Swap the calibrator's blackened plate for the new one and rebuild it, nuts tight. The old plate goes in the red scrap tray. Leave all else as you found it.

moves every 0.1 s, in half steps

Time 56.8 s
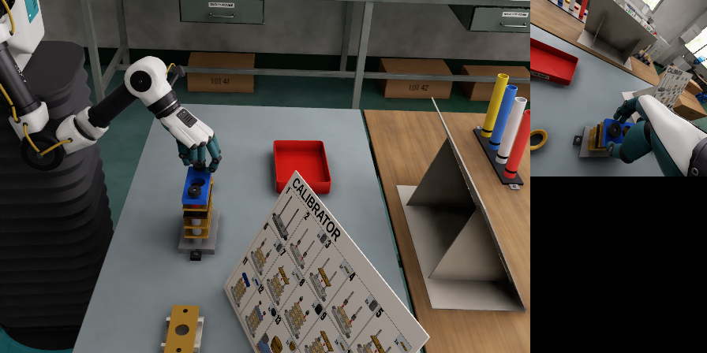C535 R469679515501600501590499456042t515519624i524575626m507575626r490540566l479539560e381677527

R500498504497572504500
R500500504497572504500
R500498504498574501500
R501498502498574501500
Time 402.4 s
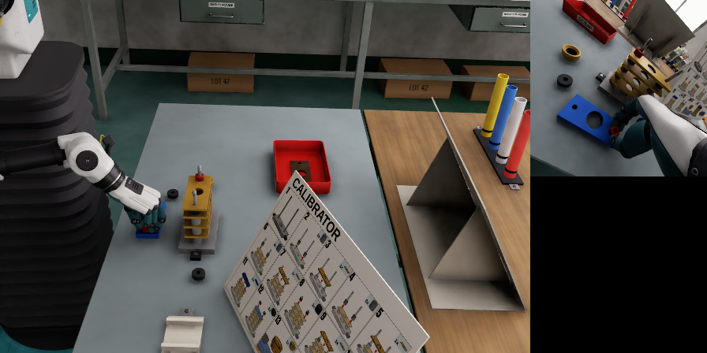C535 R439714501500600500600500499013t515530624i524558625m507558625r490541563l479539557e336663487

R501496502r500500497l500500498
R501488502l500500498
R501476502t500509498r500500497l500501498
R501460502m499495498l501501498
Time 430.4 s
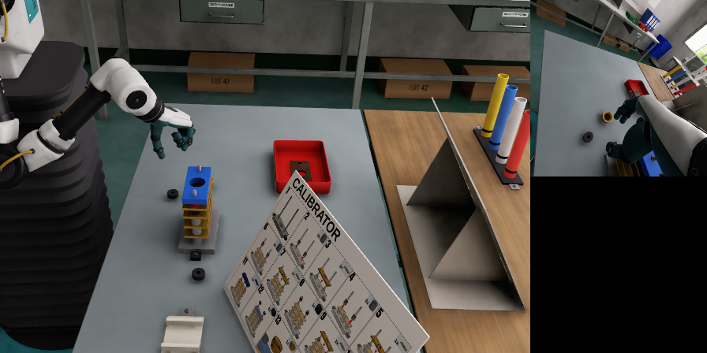C535 R451683534500600500568500574043t515518624i523576625m506576625r490540566l478539560e368674504

R491574513
R491572513
R492560511
R495548507
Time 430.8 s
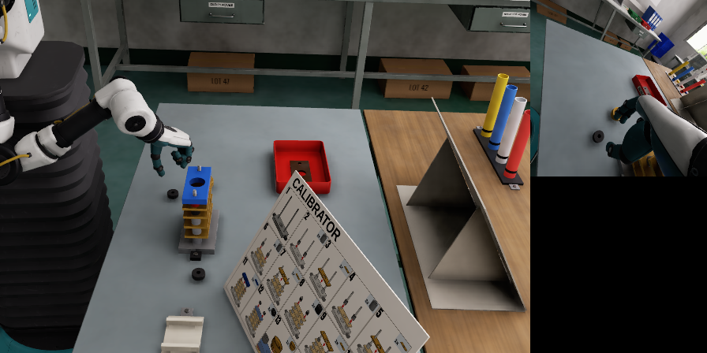C535 R449697536499600500568500573043t515518624i523576625m506576625r490540566l478539560e361678512

R498536505
R497530504
R497528504
R499526503
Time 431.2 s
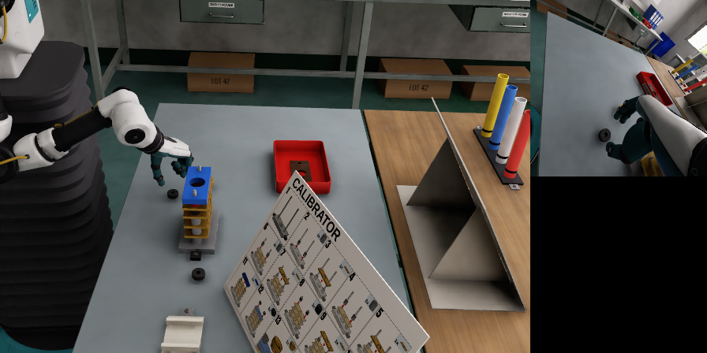C535 R448705537499600500568500573043t515518624i523576625m506576625r490540566l478539560e358679515

R501522502
R501518502
R501510502
hold
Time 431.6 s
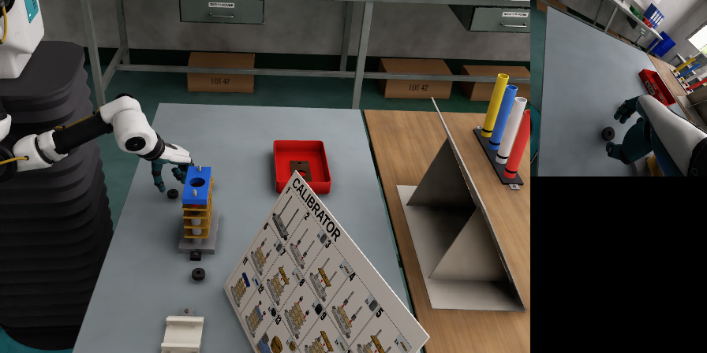C535 R448710537499600500568500573043t515518624i523576625m506576625r490540566l478539560e357679516

hold
R499498503
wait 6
R501504502
R502510499
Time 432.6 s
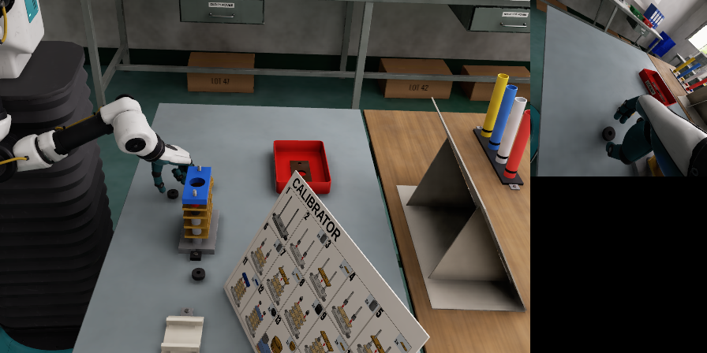C535 R449710537499600500568500573043t515518624i523576625m506576625r490540566l478539560e357679516

R503516501
R501518502
R499518503
R499518503
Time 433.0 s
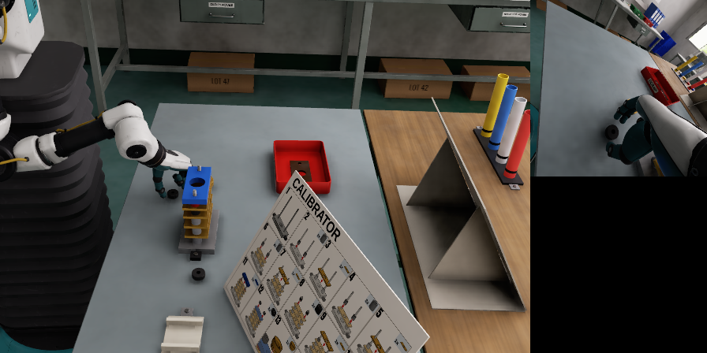C535 R449714537499600500568500573043t515518624i523576625m506576625r490540566l478539560e357679517

R501516502
R501514502
R501508502
hold
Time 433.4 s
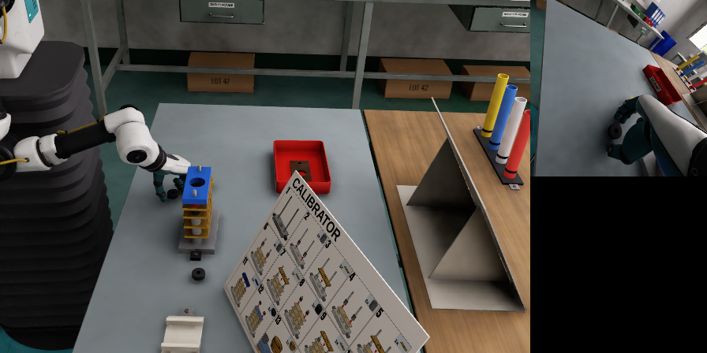C535 R449717537499600500568500573043t515518624i523576625m506576625r490540566l478539560e356679518

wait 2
Rt500505500i500495500m500495500
hold
Rm500495500
Rt500503500i500496500m500495500
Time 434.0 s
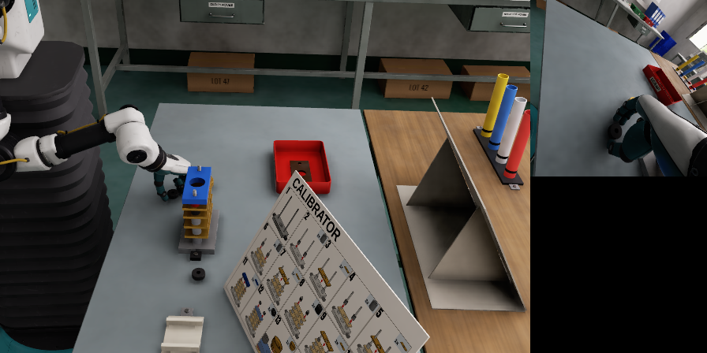C535 R449717537499600500568500573034t515522624i523571625m506571625r490540566l478539560e356679518

Rt500503500i500496500m500495500
Ri500496500m500495500
Rt500503500i500496500m500495500
Rt499503500i500496500m500495500
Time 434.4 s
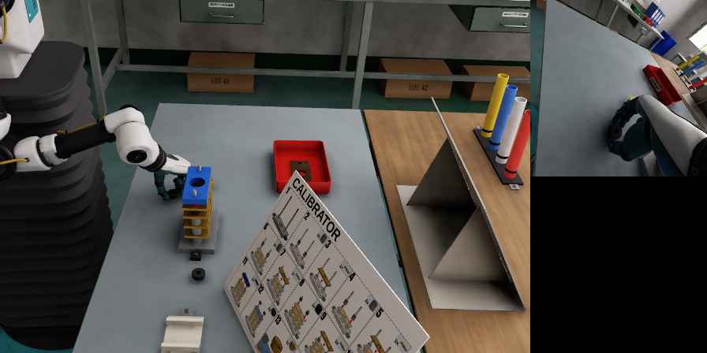C535 R449717537499600500568500573026t516525624i523567625m506565625r490540566l478539560e356679518

Rt499503500i500496500m500495500
Rt500499500i500496500m500498500
Ri500498500m500500499
R500498500t501507499i500498499m500497498r500500499l500500499
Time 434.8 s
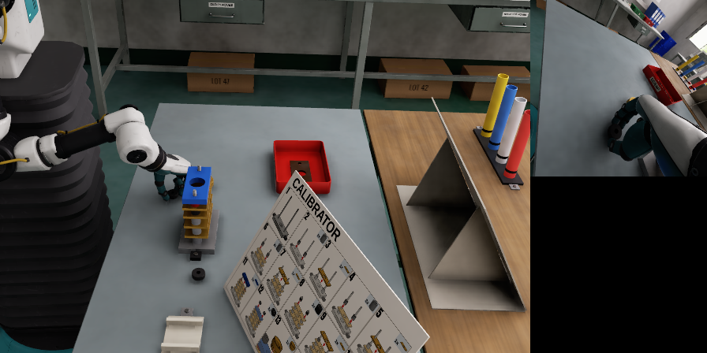C535 R449717537499600500568500573024t515524624i524563626m506562625r490540566l478539560e356679518

Rt501514497i499496499m500494498r500500497l501500497
Rt501511498i500498499m500495499
Rt500511498i499496499r500500497l501501497
R499496503i499495498m500494497r500500497l501500497
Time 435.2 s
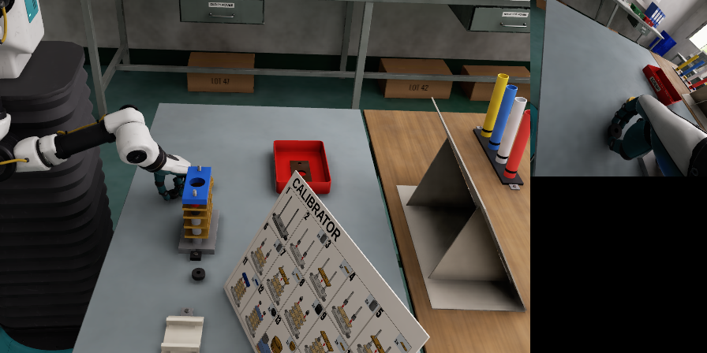C535 R449717537499600500568500573021t516527624i524564625m506562625r490540563l479539557e356679517

R499488503t500512497i499494498m500493497r500500497l500500498
R499476503r500500497l500500498
R500458500r500500497l500500498
R501446502
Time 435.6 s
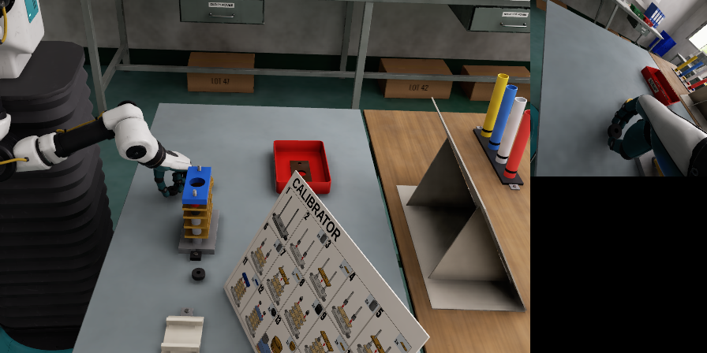C535 R449713537499600500568500573020t515527624i524563625m506562625r490540559l479540554e357679516

R501438502i499495499r500501498l500501498
R501436502500498500500
R504434498500494500500
R507432496500490500500r499501499l500501499
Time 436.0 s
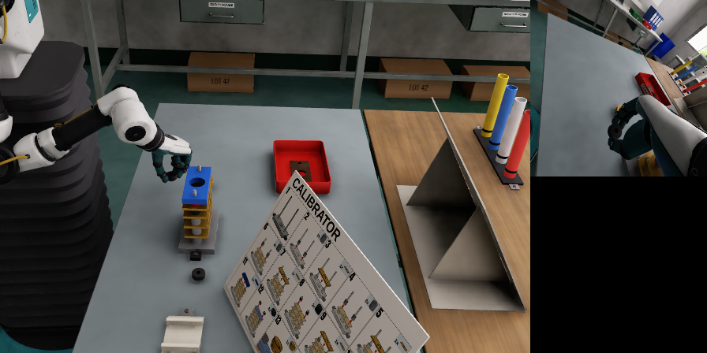C535 R449701536500600500567500574020t515527624i524563625m506562625r491541558l479541552e360678513

R511426490500484500500
R513420487500480500500
R513416485500478500500r500501499
R512416488501476502500t501513497
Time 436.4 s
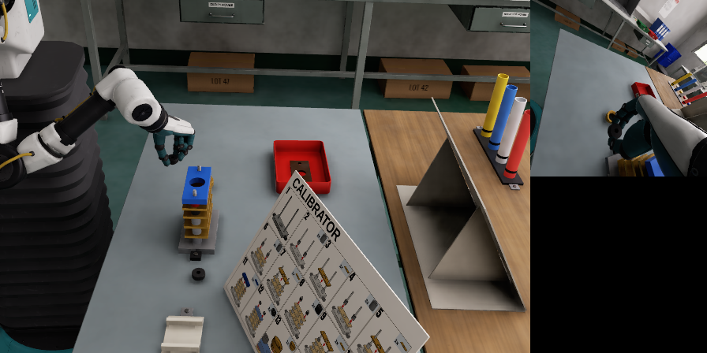C535 R451687534500600500557500582020t515527624i524563625m506562625r490542557l478541551e369673500

R514422484501474502500r500501499
R522432480500472500500i499494498m499492497
R530454470500470500500t501514496i499493498
R540474463502466499500
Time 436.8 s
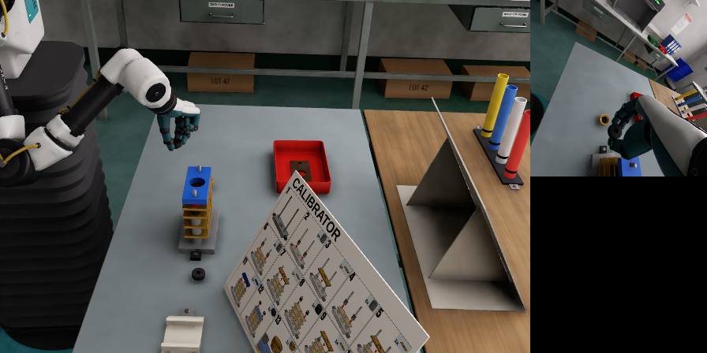C535 R455674529500600500541500591020t515527624i524563625m506561625r490543556l478541551e381663489

R544490458503462501500t501515496
R546494457500462500500t501517496i499492498m500491497
R540494463500466500500
R532496471500474500500t501517495
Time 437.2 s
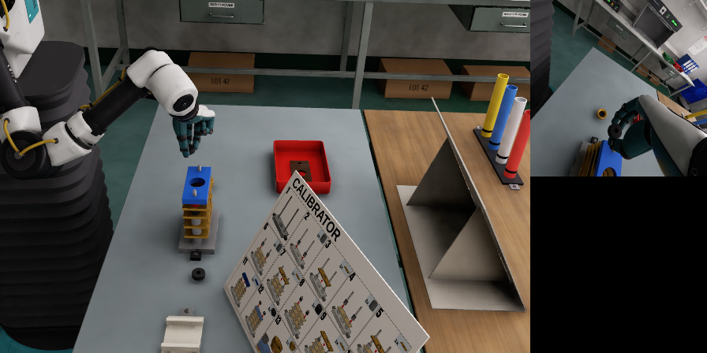C535 R463673522500600500520500598020t515527624i524563625m506561625r490543556l478541551e392658489

R524500477500482500500m500491496
R518504482500488500500
R514506484499492498500
R512508488497494499500
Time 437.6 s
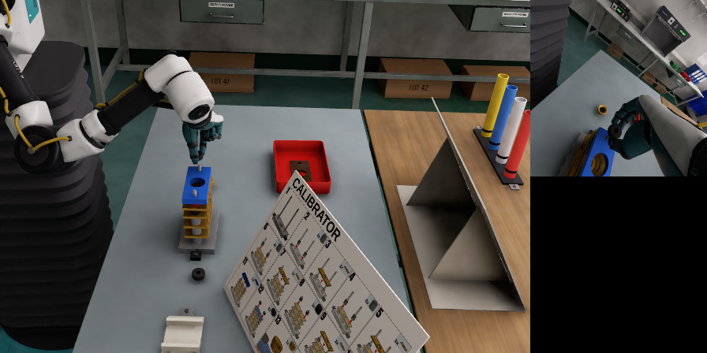C535 R468674516499600501507499600019t515528624i524563625m506561625r490543556l478541551e397656491

R508504494
hold
hold
hold
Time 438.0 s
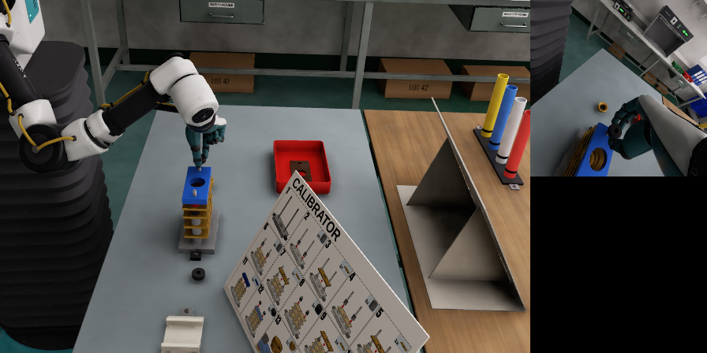C535 R469675515500600500506500600019t515528624i524563625m506561625r490543556l478541551e398656492

hold
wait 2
R496496500
hold
hold
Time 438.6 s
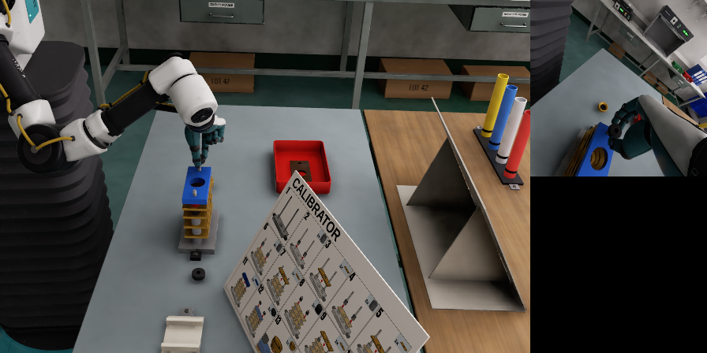C535 R469675515500600500506500600019t515528624i524563625m506561625r490543556l478541551e398656492

hold
R499496503
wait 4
R496498502501500497500
R497500504
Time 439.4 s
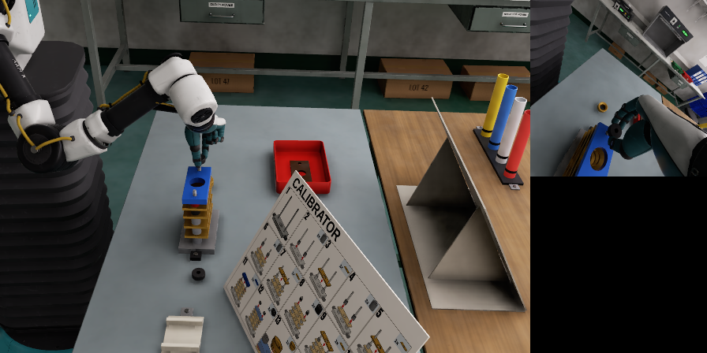C535 R469675515500600500506500600019t515528624i524563625m506561625r490543556l478541551e398656492

R497502504500500496500t500516495
R497502504500500496500
R496502502
R496502502
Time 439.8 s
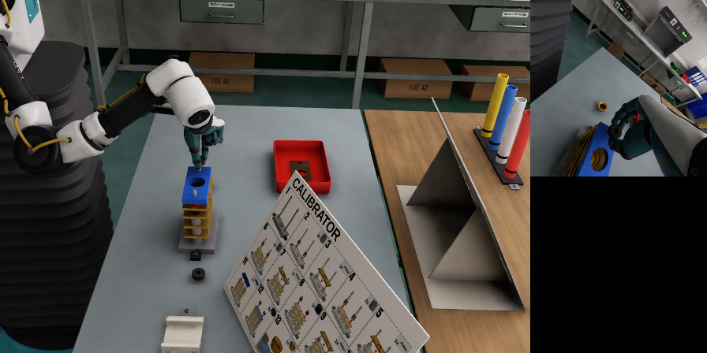C535 R469676515502600500506500600020t515527624i524563625m506561625r490543556l478541551e396656491

R496502502
R496504502
R498504501
R499502503
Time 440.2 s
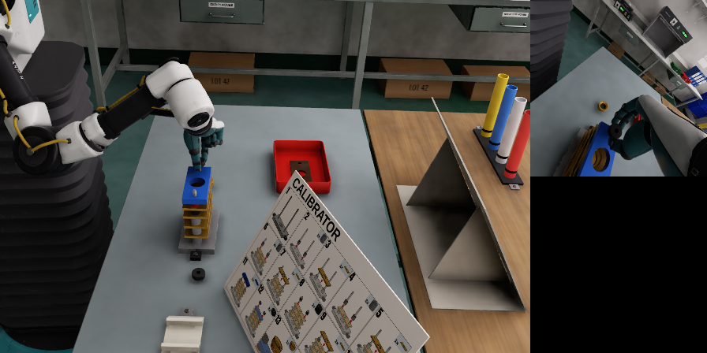C535 R469677515502600500506500600019t515527624i524563625m506561625r490543556l478541551e396657491

hold
hold
R498498501
hold
hold
